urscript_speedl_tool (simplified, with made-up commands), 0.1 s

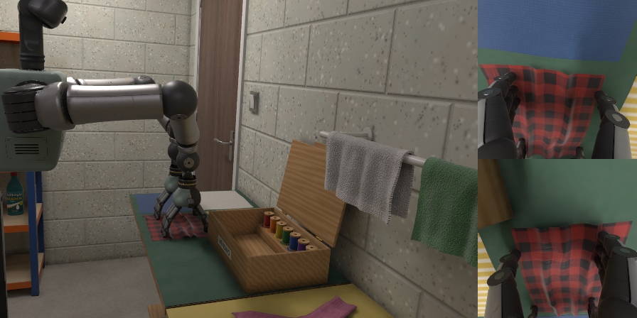R -146 510 1293, 0 100 0, -94 0 -33, 124, tips 0 -71 146, 23 71 147, 0 70 146, -23 71 147. L -201 511 1450, 0 100 0, 94 0 34, 125, tips 0 71 145, 23 -72 146, 0 -72 146, -23 -71 146. Base. Camera 527, 1 20 98, 100 -6 0

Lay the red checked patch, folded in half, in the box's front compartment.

right: speedl(in_tool([0.000, 0.000, 0.000, 0.00, 0.00, 0.00]), a=5)
right: rq_move(12)
right: set_thumb([0.000, 0.000, 0.000])
right: set_index([0.000, -0.010, -0.006])
right: set_middle([0.000, 0.000, 0.000])
right: set_ring([0.000, 0.000, 0.000])
left: speedl(in_tool([0.000, 0.000, 0.000, 0.00, 0.00, 0.00]), a=5)
left: rq_move(9)
left: set_thumb([0.000, 0.000, 0.000])
left: set_index([0.000, 0.000, 0.000])
left: set_middle([0.000, 0.006, 0.010])
left: set_ring([0.000, 0.000, 0.000])
set_base([0.000, 0.000, 0.00])
